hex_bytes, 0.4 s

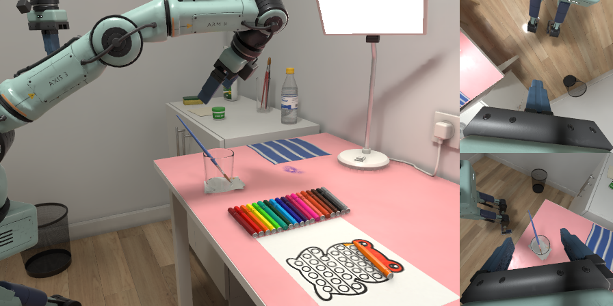R -37 159 942, -52 74 44, 48 -17 86, 94. L -485 91 1123, 0 100 0, -93 0 37, 0. Camera 425, -1 32 95, 100 3 0

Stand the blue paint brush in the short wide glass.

done
